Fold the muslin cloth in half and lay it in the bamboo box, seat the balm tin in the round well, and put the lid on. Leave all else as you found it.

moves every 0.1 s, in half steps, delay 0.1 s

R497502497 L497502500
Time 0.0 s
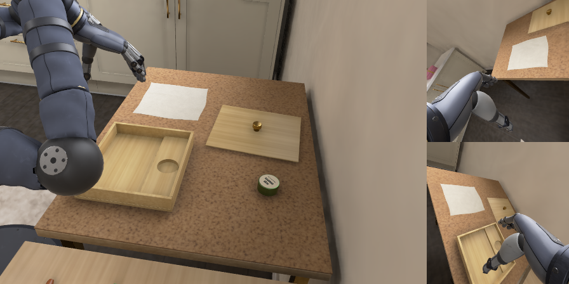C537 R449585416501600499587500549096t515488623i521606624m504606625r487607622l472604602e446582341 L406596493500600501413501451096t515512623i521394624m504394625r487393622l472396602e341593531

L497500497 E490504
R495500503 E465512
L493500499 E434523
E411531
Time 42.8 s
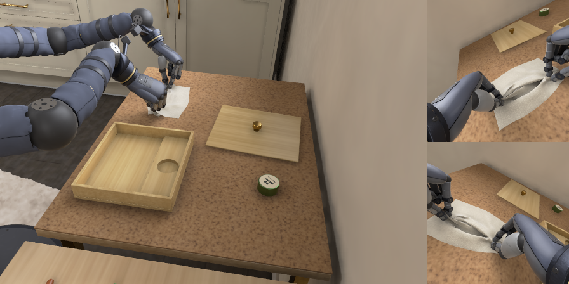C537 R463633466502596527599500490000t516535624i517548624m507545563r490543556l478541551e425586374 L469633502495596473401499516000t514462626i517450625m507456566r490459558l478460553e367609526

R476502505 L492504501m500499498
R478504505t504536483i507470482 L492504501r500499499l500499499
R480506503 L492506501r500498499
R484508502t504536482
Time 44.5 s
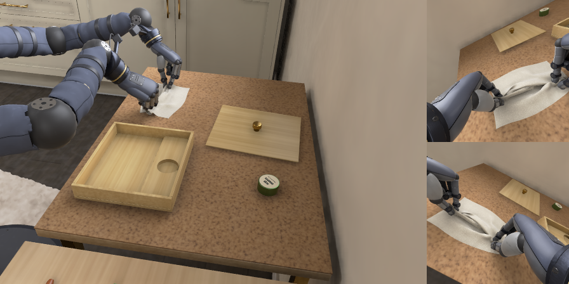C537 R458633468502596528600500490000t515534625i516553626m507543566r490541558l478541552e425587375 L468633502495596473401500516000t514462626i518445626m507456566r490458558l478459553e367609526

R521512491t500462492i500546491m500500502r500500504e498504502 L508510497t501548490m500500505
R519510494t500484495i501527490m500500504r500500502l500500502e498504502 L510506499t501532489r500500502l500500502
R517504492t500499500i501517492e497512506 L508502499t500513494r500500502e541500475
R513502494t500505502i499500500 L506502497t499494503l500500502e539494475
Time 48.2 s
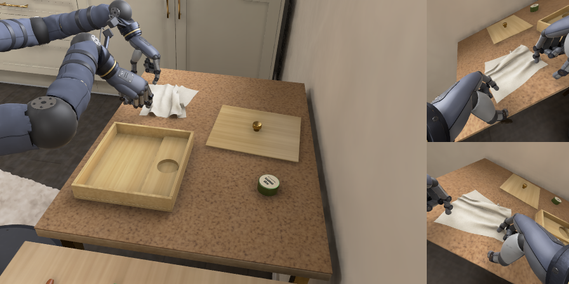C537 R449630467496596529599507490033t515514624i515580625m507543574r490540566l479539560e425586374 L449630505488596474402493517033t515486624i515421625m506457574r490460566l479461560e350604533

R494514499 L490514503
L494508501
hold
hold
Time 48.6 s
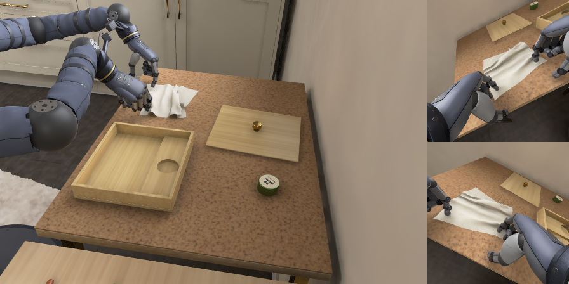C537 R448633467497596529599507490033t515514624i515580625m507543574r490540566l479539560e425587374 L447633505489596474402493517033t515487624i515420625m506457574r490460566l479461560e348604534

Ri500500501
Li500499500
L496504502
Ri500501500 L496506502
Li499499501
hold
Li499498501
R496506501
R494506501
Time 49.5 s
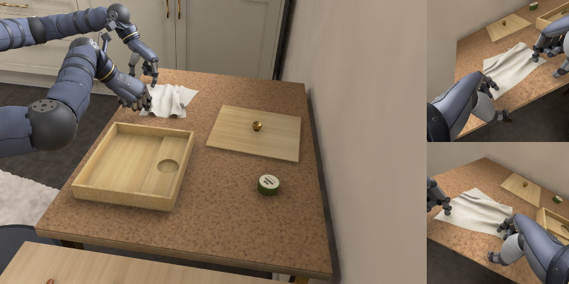C537 R448633466497596529599506490034t515513624i515580625m507543574r490540566l479539560e425587374 L447632505489596474402493517033t515487624i515421626m506457574r490460566l479461560e348604534

R490506501 L494506503
R488508502 L492508503i499497499
R486508502 L492508503
R482508502i500497500 L490508503
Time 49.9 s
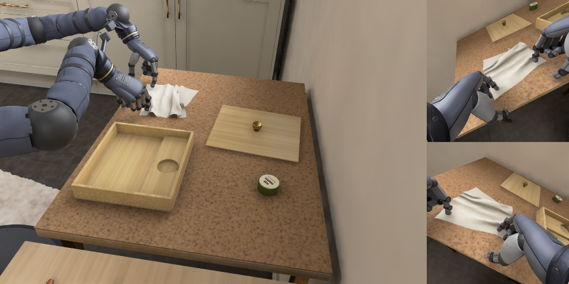C537 R447633467497596529599506490035t515513624i515583625m507543574r490540566l479539560e425587374 L447632505489596474402493517034t515487624i515419626m506457574r490460566l479461560e347604534

R480506503i499495500 L491506505
R478506503i499492500 L489506505i500501500
R476506503i500492500 L487506506
R476506503i500491500e497506508 L487506506500498502500i500504500
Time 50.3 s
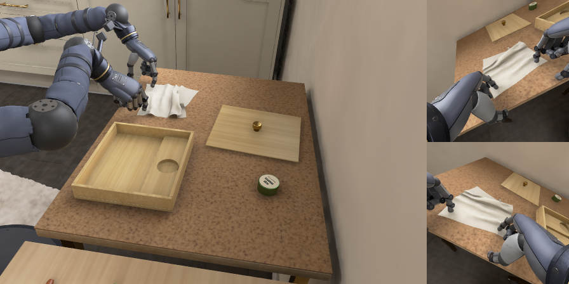C537 R444632467497596529599506490036t515513624i515585625m507543574r490540566l479539560e425587374 L446633505489596474402493517036t515487624i515416625m506457574r490460566l479461560e346603534

R476506503i500491500e499504504 L486506504i500505500
R476506503 L484506504i500506500e527514492
R476506503 L484506504i500507500
R476506505i501493499 L486506504
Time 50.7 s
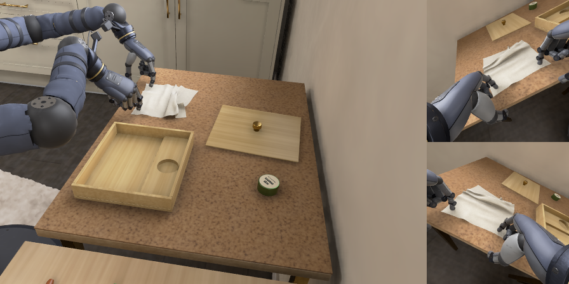C537 R441632467497596529599506490034t515513624i514581626m507543574r490540566l479539560e424586375 L444633506489596474402493516036t515487624i515415625m506457574r490460566l479461560e344603535

R476506505 L486506502i500506500
R478506503i501496499 L486506502
R478506503i500498500 L486506504i500505501
R480506503 L488506503
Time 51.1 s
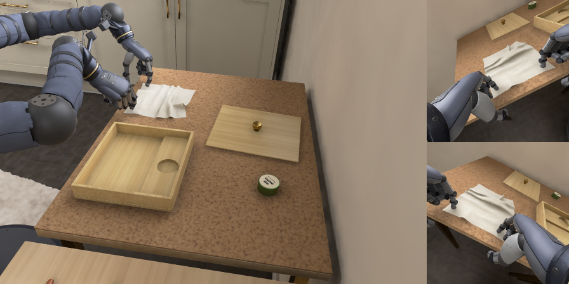C537 R437633468497596529599506490032t515513624i515577625m507543574r490540566l479539560e424586377 L442633506489596474402493516034t515487624i515420625m506457574r490460566l479461560e342601536

R482506502i500497500 L490506503
R486506502i500496500 L490508503
R488506502 L490508503i501506499
hold
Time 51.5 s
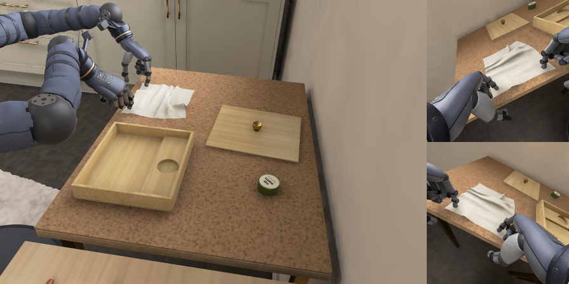C537 R434633468497596529599506490034t515513624i515581625m507543574r490540566l479539560e424586377 L441632506489596474402493516034t515487624i514419626m506457574r490460566l479461560e341600536

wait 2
Li500503500
R494504501i500494500 L494504501i500502500
R494500501 L494500503
R494494501 L494494503
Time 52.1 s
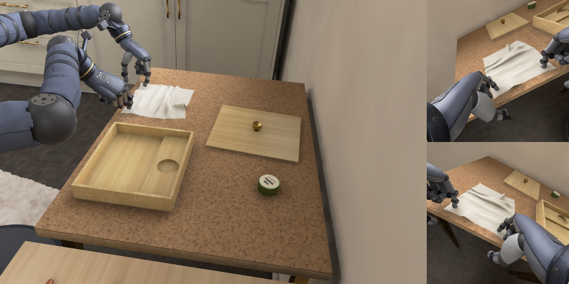C537 R434633468497596529599506490034t515514624i515581625m507543574r490540566l479539560e424586378 L441632506489596474402493516033t515487624i515421625m506457574r490460566l479461560e340600536

R498488500 L496488501i500501500
R500486498i500503500 L498486500i500497500
R502486498i500504500 L498488500500500498500
R510488497500500498500i500504500 L506490497499500496500
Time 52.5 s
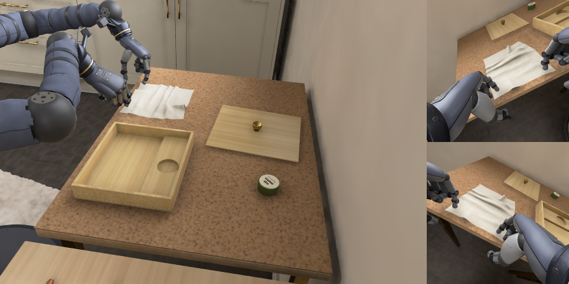C537 R434630468496596528599507490032t515513624i515576625m507543574r490540566l479539560e424585378 L441630506488596474402492516032t515487624i515423625m506457574r490460566l479461560e341600536

R523490493498500496500 L519490494499500494500
R537494491499500494500 L533492492499500494500i500499500
R547496490499500492500 L543496489497500492500
R551498489499500494500 L549498486
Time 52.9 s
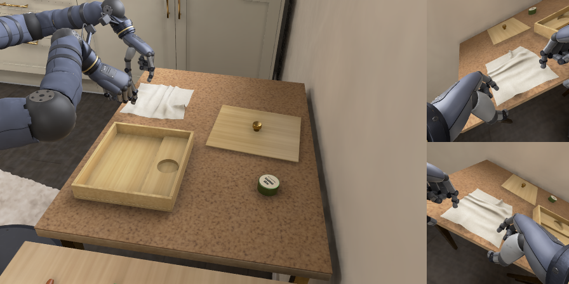C537 R439628467499596528599504490033t515513624i515580625m507543574r490540566l479539560e424584376 L446628505491596474402495517033t515487624i515420625m506457574r490460566l479461560e346602535

R551498489499500494500 L549502486499498494500
R551502489e503506490 L549504488
R551506489e503508492 L547506488
R547508490e501514496 L543506489
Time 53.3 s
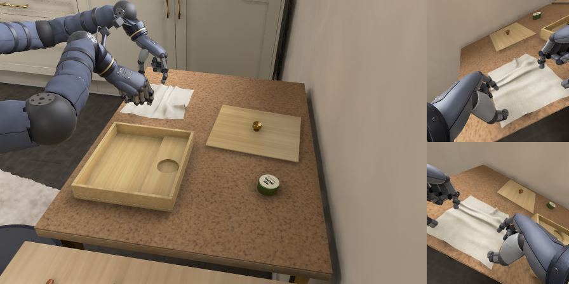C537 R452628465502596527599500490033t515513624i515580625m507543574r490540566l479539560e425583373 L458628502495596473401499516034t515487624i515420625m506457574r490460566l479461560e357606531

R537512491e500516500 L533510492
R523514493 L519514494
R510512497 L508514497
R500514498 L500512500500500498500
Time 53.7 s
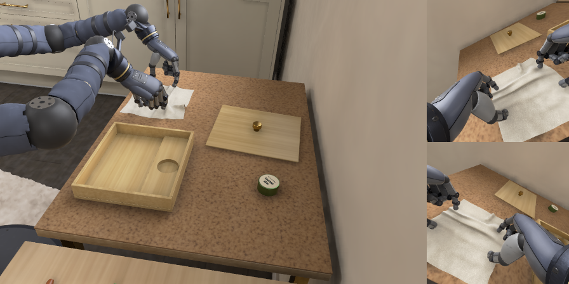C537 R461630464502596527599500490033t515513624i515580625m507543574r490540566l479539560e426584371 L466630500495596473401499516034t515487624i515420625m506457574r490460566l479461560e365608527

R496516499 L496514501
R496516499 L496514501
R496512501 L496514501
R496508501 L496510501
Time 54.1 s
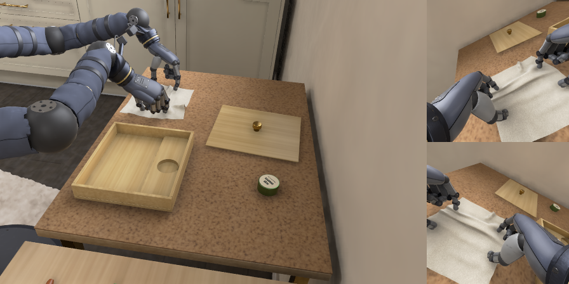C537 R462633464503596527599500490033t515513624i515580625m507543574r490540566l479539560e426586371 L467633500495596473401500517034t515487624i515420625m506457574r490460566l479461560e365609527

R494508499
hold
hold
R490508501t499503501i499497500 L490506501t500497500i500503500
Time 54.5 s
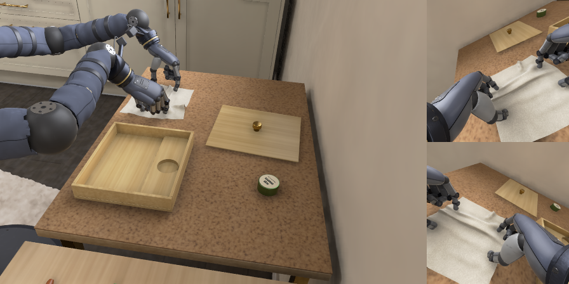C537 R462633464503596527600500490033t516514624i515581625m507543574r490540566l479539560e426586371 L466633500495596473401500516033t515487624i515419625m506457574r490460566l479461560e365609527

R484508502t499505500i499495500 L484506502t500495500i500505500
R478508503i500495500 L482506504
R478508503t499504500i500495500 L482506502t500497501i500505500
R476508503 L480506503t500498501i500505500
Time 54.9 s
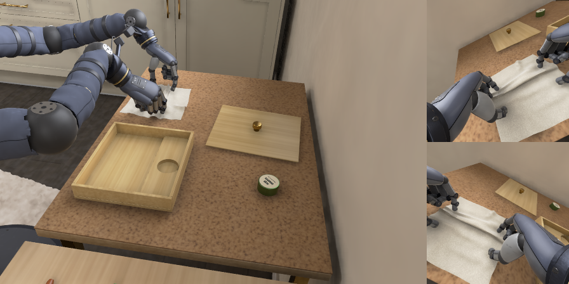C537 R460633464503596527599500490026t516520624i515579626m507543574r490540566l479539560e426586371 L464633500496596473401500517026t516480624i515422625m506457574r490460566l479461560e363609528

R476508505t499502501 L480506503t500498501i500505500
R482508504t499501501i500494500 L486506502t500498500i500505500
Rt500501501 Lt500498500i500505500
Rt500501501i501494500 Lt499498500i500505500
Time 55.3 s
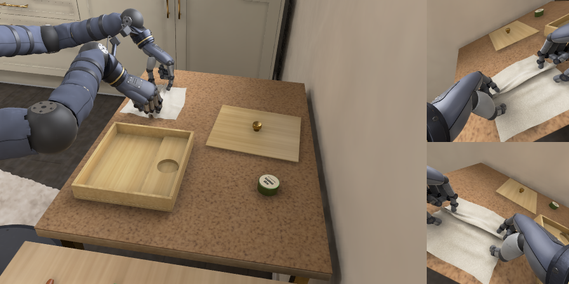C537 R457633464503596527599499490018t515527624i514576626m507543574r490540566l479539560e426586371 L462633500496596473401500516018t516474624i515426626m506457574r490460566l479461560e360609529

Rt500502500i501493499 Li500506500
Rt499503500i500493500 Lt500497500i500507499
Rt500503500i500495500 Lt500497500i500507499
Ri500496500 Lt500497500i500507499
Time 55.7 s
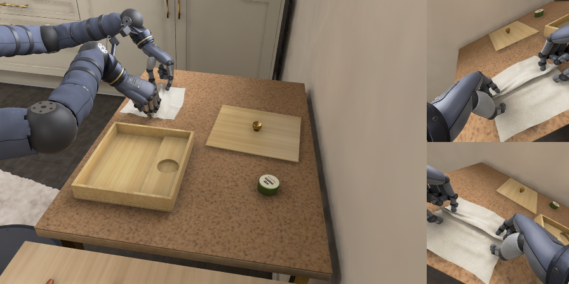C537 R457633464503596527599500490012t515530624i515570626m507543574r490540566l479539560e426587372 L462633500496596473401500516013t515472624i515430626m506457574r490460566l479461560e360609529

Rt500503500i500494500 Lt500497500i500504500
Rt500504500i500494500 Li500504500
Rt500504500i500494500 Lt499497500i500504500
Rt500505500i501493500 Lt499496500i500504500
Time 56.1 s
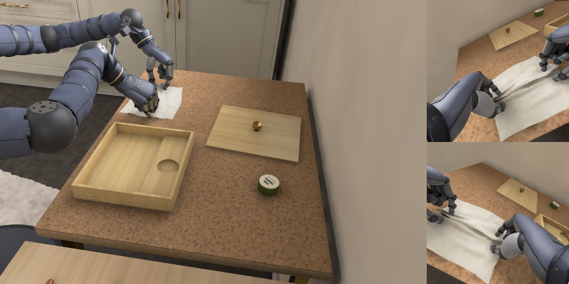C537 R456633464503596527599500490009t515531625i515566626m507543574r490540566l479539560e426587372 L461633501495596473401500516009t516470624i515436625m506457574r490460566l479461560e360609529

Rt500506500i501493500 Lt499495500i500504500
Rt500507499i501493499 Lt500494500i501505500
R500510500t500508499i500493499 Lt500493499i501505500
Rt500509499i500494500 Lt500492499i501505500
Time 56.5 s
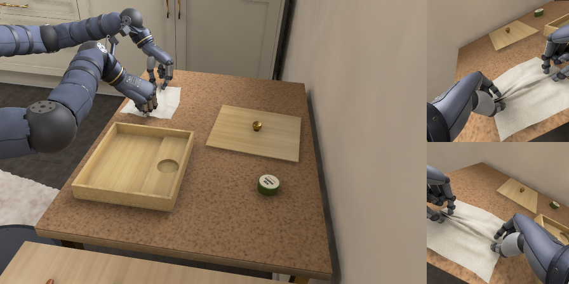C537 R456633464502596527600500490002t515533625i516556626m507543574r490540566l479539560e426586372 L461633501495596473401500516005t515469625i516441625m506457574r490460566l479461560e360609529

Lt499492499i500505500
Rt501510499i501495499 Li500505500
Rt500512498i501494498 Lt499493499i500506499
Lt500493499i501507498
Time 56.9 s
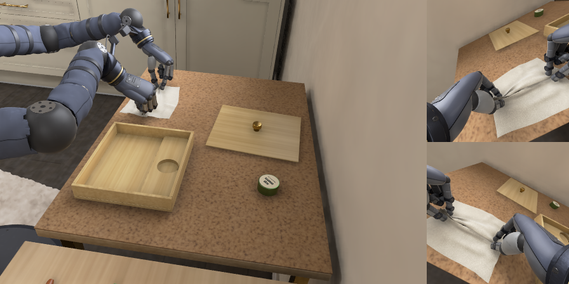C537 R456633464502596528600500490000t515535626i517550625m507543574r490540566l479539560e426586372 L461633500495596473401500516000t515463625i516445626m506457574r490460566l479461560e360609529

Rt500511497 L498508502t500492499i501507498
Rt502524491i503485494m500500498r500500498l500500498 Lt500492498i501507498
Rt504536483i505473486m500500497r500500497 Lt502479492i504520492m500500498r500499498l500500498
Rt505540479i507468481m500500497r500500497l501500497 Lt503467484i506532484m500500497r500500497l501500497
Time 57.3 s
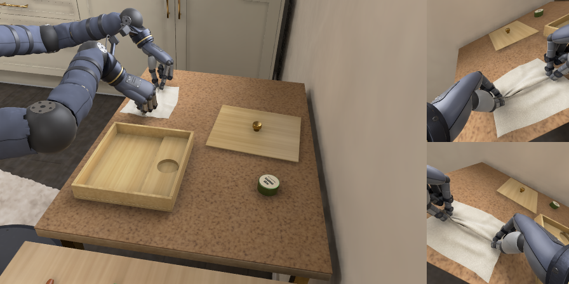C537 R456633464502596528600500490000t515538626i517549625m507543573r490540565l479539559e426586372 L461633501495596473401500516000t515462626i516447626m506457574r490460566l479461560e360609529

Rt506540480i507470480m500500497r500500497 Lt505462480i508536479m500500497r500500497
Rt507539481i506471481m500500497r500500497l501501497 Lm500500497r500500497l501499497
Rm500500497r500500497 Lm500500497r500500497
Rt510527486i504482488m500500497r500500497l500500498 Lm500500497r500500497l500500498
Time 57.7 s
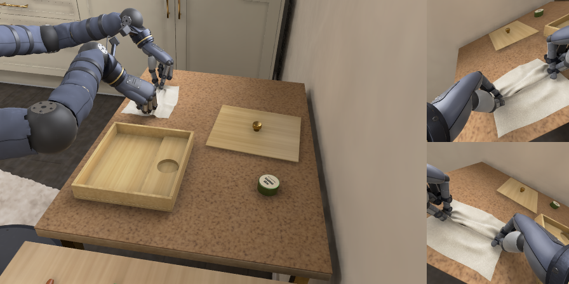C537 R456633464503596527599500490000t508552621i520535619m506545570r490540561l479540555e426587372 L461633501495596473401500516000t515462625i517448626m506456570r490460562l479460556e360609529

Rm500500497r500500497l500500498 Lm500500497r500500497l500500498
Rm500500497l500500498 Lt504461480m500500497l500500498
Ri505480486m500500497r500501498l500501498 Lm500500497r500499497l500499498
Rt511527486m500500497 Lm500500497l500499498
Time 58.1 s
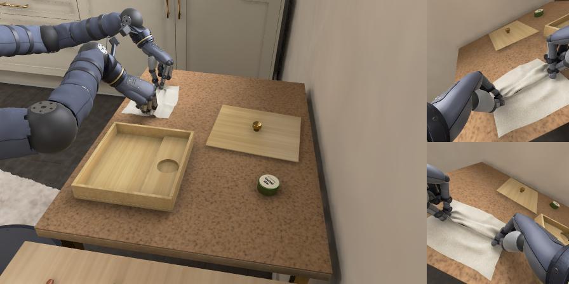C537 R456633464503596527599500490000t508553621i519537620m506546568r490540558l479540553e426587372 L461633501495596473401500516000t515462625i517448626m506456566r491460559l479460553e360609529

Rm500500497l500501499 Lm500499498
Rr499501499l500501499 Lm500499498r499499499l500499499
Ri504482487
Rr500501499 Lr499498499
Rr500502499
Rm500499498
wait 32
Rm500499499 L498506500
Rt510518491i502490493r500500501l500500501 L498502500t504466483i507531483
Rt507492501i498515504m500499501r500497503l501498503 L498496502t503469486i506528486
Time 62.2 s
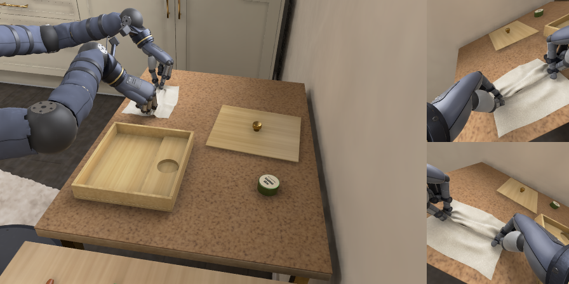C537 R456633464503596527599500490000t508553621i520535619m506548567r490543556l478542551e426587372 L461633501495596473401500516000t515462625i517448626m506455563r490457556l478458551e360609529

R498504498t505473504i496536507m500498504r500497506l501497505 L498492500t503471488i505526488
Rt505466504i496538506m500496507r500499505l500499504 L498488500t502479492i504519492
Rt505462504r500500504l500499503 L496484501t501486495i502512496
Rt507460501i498521501 L496484501i502511496
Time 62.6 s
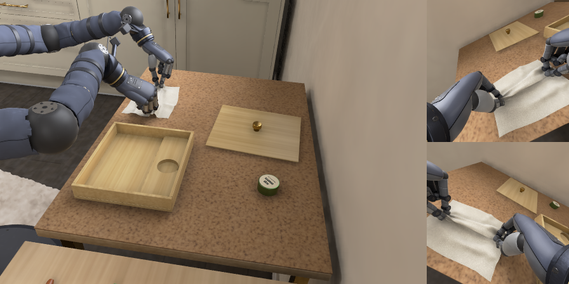C537 R457633464503596527599500490000t510540622i517561624m506545571r490540561l479539555e426587372 L462631501495596473401500516000t515462626i517448626m506455563r490457556l478458551e360608529

Rt506468498i499513500r500500502l501500502 L496486501
Rt504475497i499510499r500500502l501500502 L496488501t501486496
Rt502495499i500508499r500500502 L496490502t501484496
R498504500t497507502i500496500l500500501 L498492502
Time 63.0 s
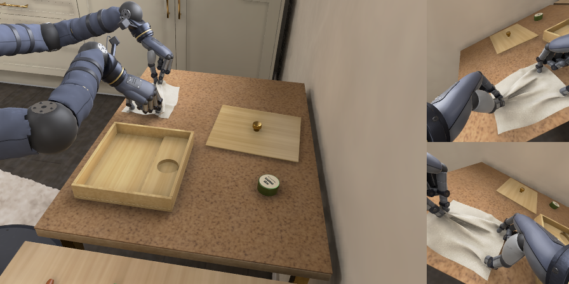C537 R456633464503596527599500490047t518499622i515579625m506544574r490540564l479539558e426587372 L461627500495596473401500517000t515464626i517449625m506455563r490457556l478458551e361607529

Rt497518503i501487500m500500497r500500499l500501499 L498494500
Rt498522501i502480498r500500497l501500497
Rt500519499m500500497l501500497 L496498501m500500501
Rt500517499i501489498m500500497r500500497l501500497
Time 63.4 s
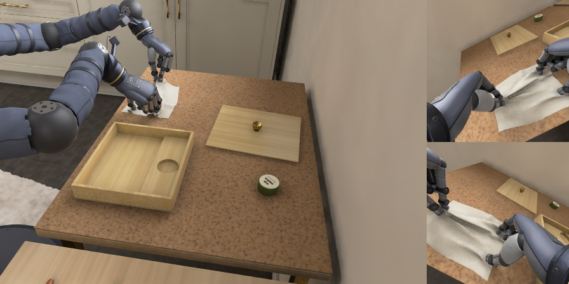C537 R456633464503596527599500490032t516509625i516569624m506544572r490540564l479539557e426586372 L461626501495596473401500516000t515463626i517449625m506455563r490457556l478458551e361607529

Rt499509499i500496500m500500497r500500497
Rt499504500i499499501m500500497l500500498 Lr500500501
Rm500500497r500500497l500501498
Rt499502500i499500501r500501498
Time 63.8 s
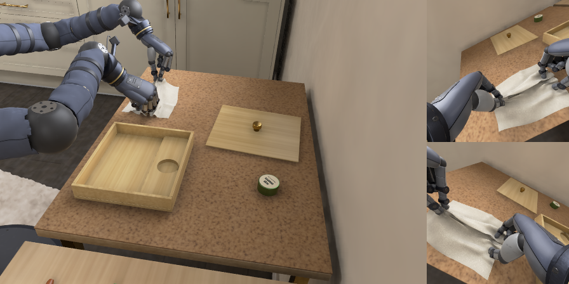C537 R456633464502596527599500490015t517522624i517560623m506543568r490540560l479539554e426587372 L461626501495596473401500516000t515463626i517449625m506455564r490457556l478458551e361607529

Rt499501500m500501499r499502499l500501500
Ri500500501m500500501r499501501
R496500499i500503501m500500502r500500502l500500502
R496496499t498500500i499508501m500498504l500500503
R498490500i499511500m500498505r500497504l500499504
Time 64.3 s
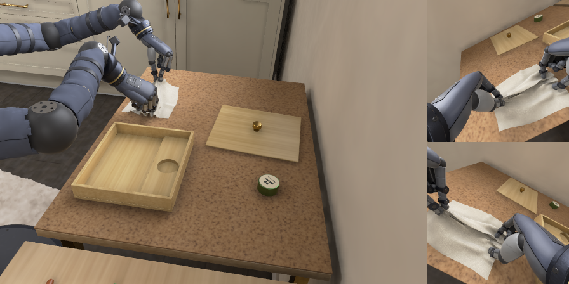C537 R456633464502596527599500490016t516522624i516562625m506543567r490541560l479540554e426586372 L461626501495596473401500516000t515463626i517449625m506455564r490457557l478459551e361607529

R496486501r500498504l500500503
R496490501m500500502l500500502
R498494500m500501502l500500502
R500498500r500501501
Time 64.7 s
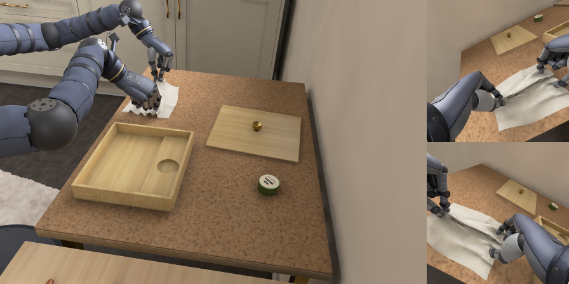C537 R457631464503596527599500490020t515522624i515572625m506542572r490539564l478540558e426585372 L461626501495596473401500516000t515463626i517449625m506455564r490457557l478459551e361607529

R500500500r500501501
R498504500m500501501r500501501l501499501
R496508501m500501501r500501501
R496512499r500500501
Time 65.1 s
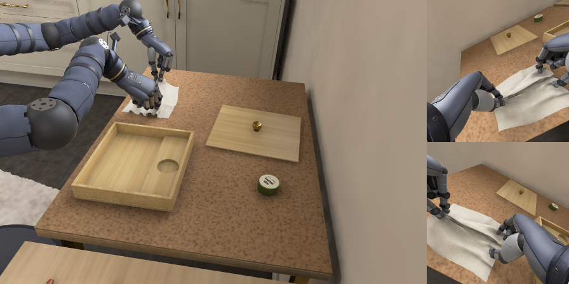C537 R457631465503596527599500490021t515522624i515572625m506543574r490540565l479539560e426585372 L461626501495596473401500516000t515463626i517449625m506455564r490457557l478459551e361607529

R498514498
R498512498e499506504
R496508499e499506506 Le532504484
R496504499t500501500
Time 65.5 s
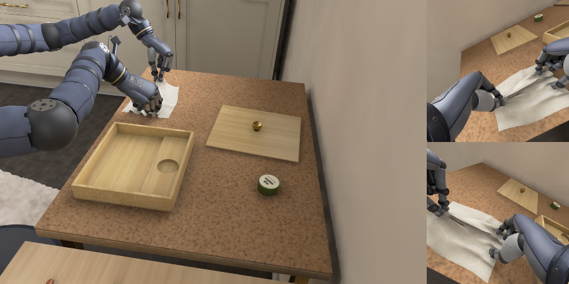C537 R457633465503596527599500490021t515521624i515572625m506543574r490540566l479539560e426586372 L461626501495596473401500516000t515463626i517449625m506455564r490457557l478459551e361607529

Rt501505500i501496500m500500499r500500499l500500498
Rm500500497r500500497l500500497
Rt500506499i500496499
Ri500497500m500500497r500500497l501500497
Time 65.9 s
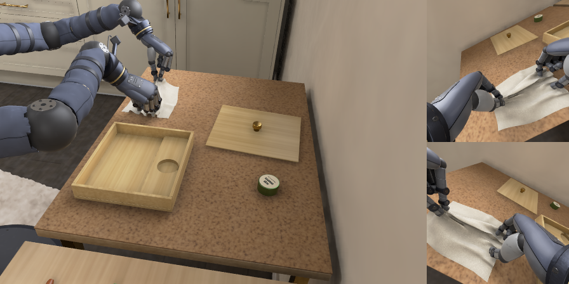C537 R457633465502596527600500490018t515523624i516569625m506543572r490540564l479539558e426586372 L461626501495596473401500516000t515463626i517449626m506455564r490457557l478459551e361606529

Rm500500497r500501497
Rl500501498
Rt500502500i499500500
Rt500501500r500500501l500501500
Rt500502500m500500502l500500501
Rt501507499i501495499m500500501
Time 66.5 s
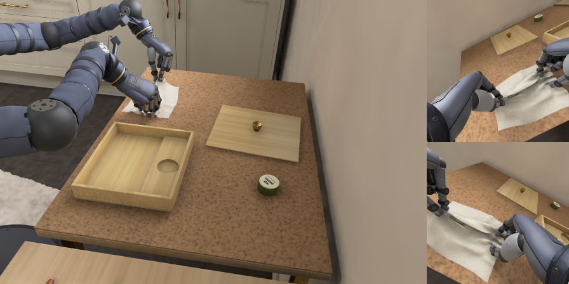C537 R457633465503596527599500490013t515527624i515567625m507543569r490541561l479540555e426586372 L461626501495596473401500516000t515463626i517449626m506455564r490457557l478459551e361606529

Rt501513497i502489497m500501499r499501499l500500499
Rt501516496i502486496m500500497r500500497l500501498
Ri501489497m500500497r500500497
Rt500502500i500498500m500500497r500501497l501501498
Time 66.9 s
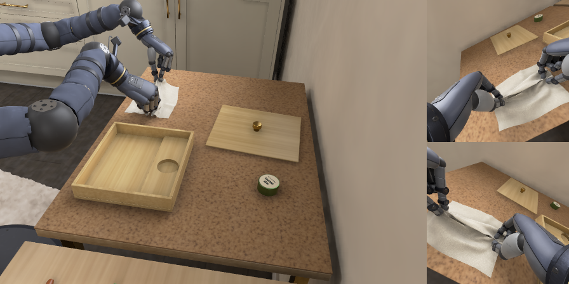C537 R457633465503596527599500490000t516540621i517555622m507543567r490541560l478540554e426586372 L461626501495596473401500516000t515463626i517448626m506455564r490457557l478459551e361606529

Rt499497502i499503502m500500497l500501498
Rt499498501m500501498r500501498l500501498
Rt500500501i500500501r500501498
Rt500502500i500498500m500501499
hold
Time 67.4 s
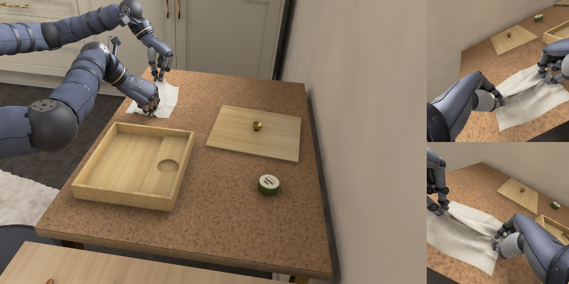C537 R457633465503596527599500490000t516538622i516557624m507544564r490542557l478542552e426586372 L461626501495596473401500516000t515463626i517448626m506455564r490457557l478459551e361606529

Rt500502500i500498500
Rt500502500
Ri500498500
Rt500503499i501497499
hold
Ri500497499
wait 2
R496498499
R496494499
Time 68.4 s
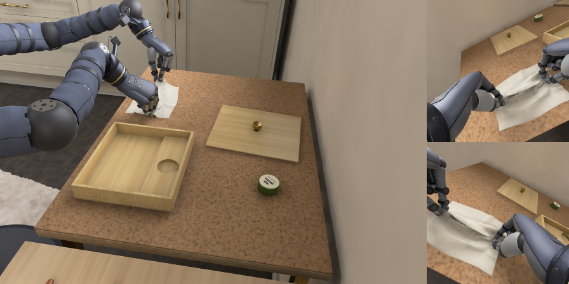C537 R457633465503596527599500490000t516540623i516555624m507545563r490542556l478542552e426586372 L461626501495596473401500516000t515463626i517448626m506455564r490457557l478459551e361606529

R498490498 L496498501
R498486498 L496496501
R496484499 L496494501
R494482501 L496494501
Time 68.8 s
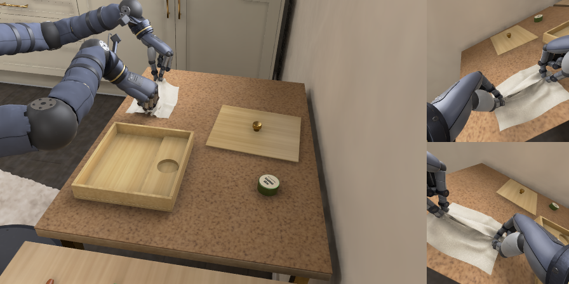C537 R458631465503596527599500490000t516540623i516555624m507545563r490542556l478542552e426585372 L461625501495596473401500516000t515463626i517448626m506455564r490457557l478459551e361606529

R496478501 L496492501
R496476499 L496490501
R496476499 L496488501
R496476499 L496486499
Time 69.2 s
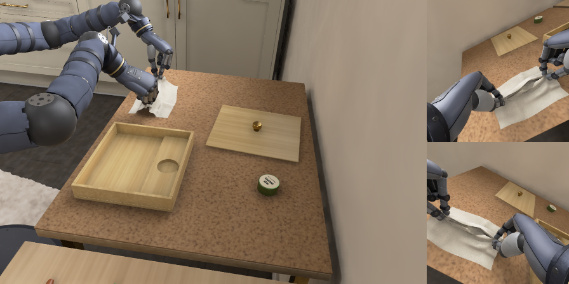C537 R457626465503596527599500490000t516540623i516555624m507545563r490542556l478542552e426583372 L461623501495596473401500516000t515463626i517448626m506455564r490457557l478459551e361605530

R496474499 L496484499
R496472499 L496482501
R494472499 L496480501
R492472501e495488511 L494478501
